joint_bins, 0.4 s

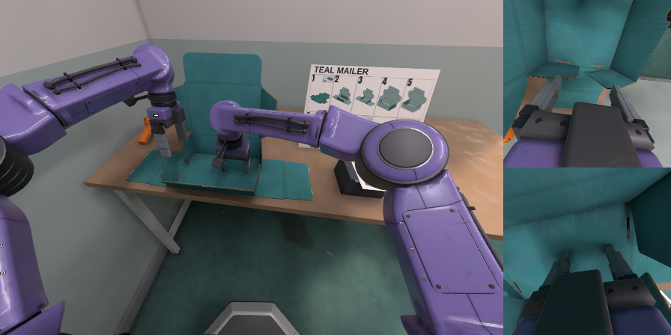R joints 120 -2 65 68 -32 -93 96, 541 61 17, 15 -2 -99, -12 -99 0, 70. L joints 130 30 55 67 -5 -128 -24, 552 247 106, -17 3 -98, -98 12 18, 93. Torso joints 506. Base. Head 1 45. Camera 128 1 425, 71 1 -70, 1 -100 0

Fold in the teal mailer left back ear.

133 128 130 125 135 121 128 191 131 148 142 157 74 176 113 255 128 128 128 128 128 128
